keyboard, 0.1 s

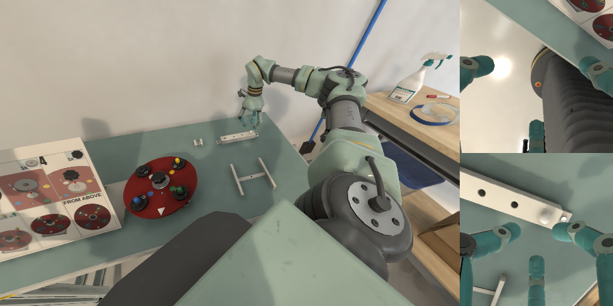R 101 441 601, 0 100 -1, 99 0 13, 37, tips 0 -27 147, 23 14 147, -22 13 146. L -490 290 25, 0 100 0, 16 0 99, 94, tips 0 55 147, 48 -27 147, -48 -27 146. Base. Camera 531, 0 73 68, 100 0 0

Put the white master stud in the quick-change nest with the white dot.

R> f4 w1 x1
